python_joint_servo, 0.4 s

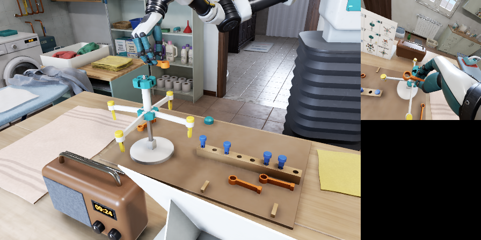R joints 38 62 70 58 -75 14, 493 -653 318, 16 21 -96, 87 -48 3, 3, tips 15 35 124, 24 53 126, 6 54 125, -10 43 56, -22 41 51. Torso joints 463. Base. Camera 1239 -383 553, -84 -22 -49, -24 97 -4
arm.servo_j([0.655, 1.084, 1.215, 1.006, -1.313, 0.251])
arm.gripper.move(0.003)
arm.move_thumb(0.015, 0.035, 0.124)
arm.move_index(0.024, 0.053, 0.126)
arm.move_middle(0.006, 0.054, 0.125)
arm.move_ring(-0.010, 0.043, 0.056)
arm.move_little(-0.022, 0.041, 0.051)
torso.move(0.463)
base.move(0.000, 0.000, 0.000)

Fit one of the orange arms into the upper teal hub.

arm.servo_j([0.686, 1.044, 1.089, 1.319, -1.093, -0.035])
arm.gripper.move(0.000)
arm.move_thumb(0.017, 0.050, 0.119)
arm.move_index(0.022, 0.045, 0.122)
arm.move_middle(0.006, 0.049, 0.122)
arm.move_ring(-0.011, 0.042, 0.056)
arm.move_little(-0.021, 0.041, 0.051)
